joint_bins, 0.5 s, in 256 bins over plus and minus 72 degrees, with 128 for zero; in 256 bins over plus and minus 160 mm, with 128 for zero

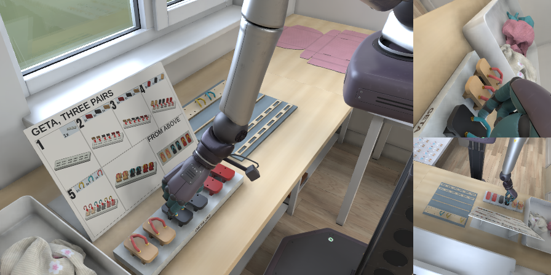R joints -52 72 -5 97 -18 -34 -21, 404 406 67, 37 -1 -93, 8 100 2, 18, tips 15 23 124, 15 68 125, 7 45 65, -10 42 58, -22 41 52. Torso joints 864. Base. Camera 58 839 703, 41 -67 -61, -85 -52 0

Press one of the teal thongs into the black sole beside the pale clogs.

128 129 128 128 130 126 128 67 127 117 129 127 140 130 128 128 129 128 128 129 128 128 128 128 128 128 128
